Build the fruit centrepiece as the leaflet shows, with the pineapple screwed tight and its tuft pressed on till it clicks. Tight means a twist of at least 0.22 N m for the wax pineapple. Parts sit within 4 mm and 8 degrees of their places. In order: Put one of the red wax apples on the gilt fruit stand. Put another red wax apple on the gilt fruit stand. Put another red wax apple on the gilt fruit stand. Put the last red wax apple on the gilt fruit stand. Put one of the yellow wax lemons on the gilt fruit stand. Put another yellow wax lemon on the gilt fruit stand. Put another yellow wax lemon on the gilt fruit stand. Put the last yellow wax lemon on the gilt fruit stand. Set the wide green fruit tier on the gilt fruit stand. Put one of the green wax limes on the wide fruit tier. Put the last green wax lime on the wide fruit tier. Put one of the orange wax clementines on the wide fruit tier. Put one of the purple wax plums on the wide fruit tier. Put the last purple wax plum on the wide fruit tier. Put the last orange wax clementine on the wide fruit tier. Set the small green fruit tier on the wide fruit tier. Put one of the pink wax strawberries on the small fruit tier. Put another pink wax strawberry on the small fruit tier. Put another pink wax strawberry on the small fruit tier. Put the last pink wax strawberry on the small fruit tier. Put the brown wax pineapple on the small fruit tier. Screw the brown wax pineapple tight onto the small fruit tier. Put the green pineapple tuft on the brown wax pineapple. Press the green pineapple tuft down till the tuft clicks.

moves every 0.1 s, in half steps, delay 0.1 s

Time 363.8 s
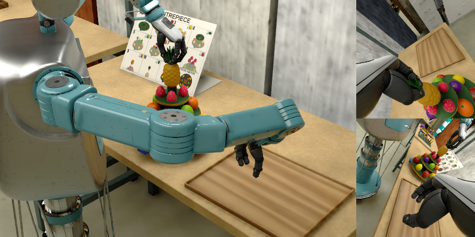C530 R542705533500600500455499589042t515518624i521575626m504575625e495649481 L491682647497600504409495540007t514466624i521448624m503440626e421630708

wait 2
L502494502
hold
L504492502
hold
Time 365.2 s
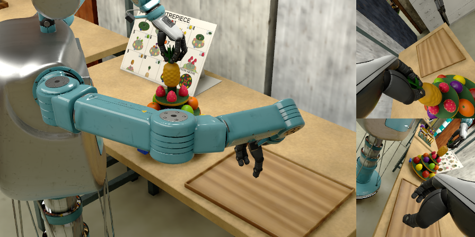C530 R542705533500600500455499589042t515518624i521575626m504575625e495649481 L491681647497600504409496540007t516466624i521446625m503441625e421630708

L500502500
hold
hold
L500502500t497493498
hold
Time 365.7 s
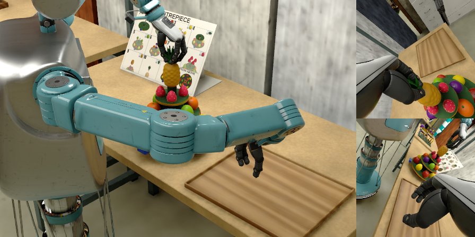C530 R542705533500600500455499589042t515518624i521575626m504575625e495649481 L491681647497600504409495540007t516466624i521447625m503441625e421630708

L500502500
hold
L500502500
hold
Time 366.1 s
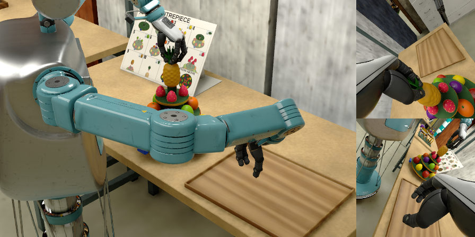C530 R542705533500600500455499589042t515518624i521575626m504575625e495649481 L491681647497600504409496540007t515466624i521447625m503441625e421630708

hold
hold
L502502500
hold
Lt498491497
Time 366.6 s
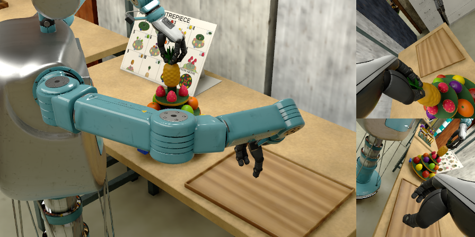C530 R542705533500600500455500589042t515518624i521575626m504575625e495649481 L491682647497600504409495540007t515467624i521447624m503441625e421630708

Lt498489497m501510496
Lt498487496i500501499
Li500502499m501510495
Lt498490496i500501499m501508496
Lt499497499i500500501m500503499
Lt500501500i500499501m500499500
Lt500501500i500498500m500498500
Lt500502500i500497500m500498500
Lt500502500i500496500m500497500
Lt500506500i500491500m500495500
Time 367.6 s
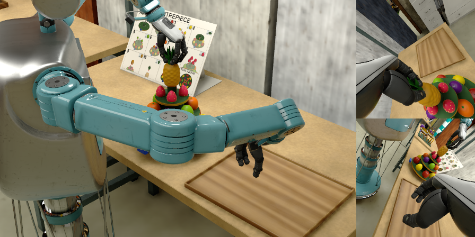C530 R542705533500600500455499589042t515518624i521575626m504575625e495649481 L491682647497600504409495540012t515469624i521445625m503439625e421630708

L500500500t500512500i500485501m500489500
Li500486501m501490500
Lt500505500i500490501
hold
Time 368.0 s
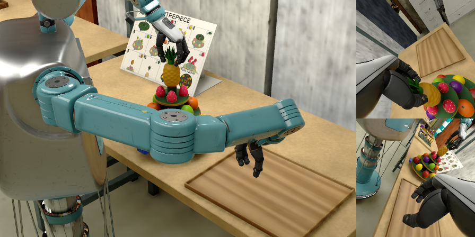C530 R542705533500600500455499589042t515518624i521575626m504575625e495649481 L491682647497600504409495540035t515480624i521431625m504429625e421630708

hold
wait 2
L502498506496500496500
L503496510492500493500
L501496508494500494500
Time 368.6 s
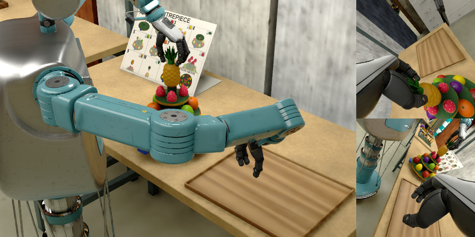C530 R542705533500600500455499589042t515518624i521575626m504575625e495649481 L492682648498600502408498540036t515479624i521428626m504427625e419631709

hold
hold
hold
L500502500t500497500i500504500m500503500
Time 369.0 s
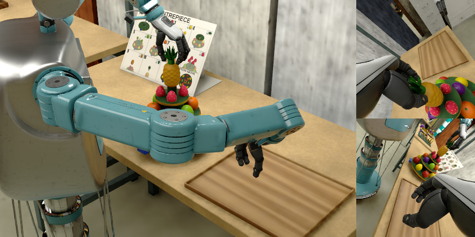C530 R542705533500600500455499589042t515518624i521575626m504575625e495649481 L492681648501600500408500540036t515479624i521428626m504427625e418632710

L500504500t500495500i500506500m500505500
Li500506500m500505500
Lt500496500i500506500m500505500
Lt500496500i500506500m500505500
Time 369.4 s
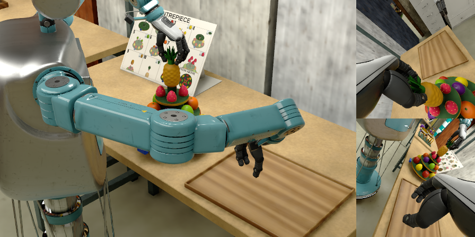C530 R542705533500600500455499589042t515518624i521575626m504575625e495649481 L492682648501600500408500540027t515475624i521434626m504432625e418632710

Li500506500m500505500
Lt500501500i500506500m500505500
Li500507500m500505500
Li500501499m500505500
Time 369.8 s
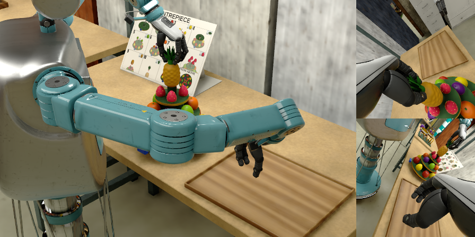C530 R542705533500600500455500589042t515518624i521575626m504575625e495649481 L492682648501600500408500540020t515473624i521439626m504437625e418632710

Lm500505500
Li500500499m500505500
Lt500499500i500501500m500501500
Lt500497500i500503500m500501499
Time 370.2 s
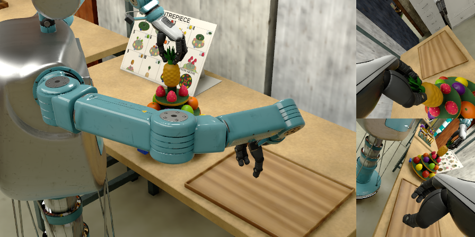C530 R542705533500600500455499589042t515518624i521575626m504575625e495649481 L492682648501600500409500540018t515475624i521440625m504442626e418632710

hold
L498498500
L500496502
L500494502
L500492500
hold
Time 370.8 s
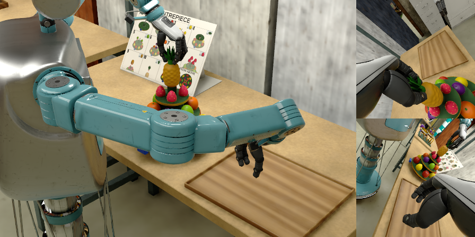C530 R542706533500600500455499589042t515518624i521575626m504575625e495649481 L492681648500600500409500540018t516474624i521440626m504441626e418632710

L500494502
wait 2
L500498502t499496499i499505498m500502499
L500500500t500489497i499509496m500504498
L500502500t501481494i499514494m500507497
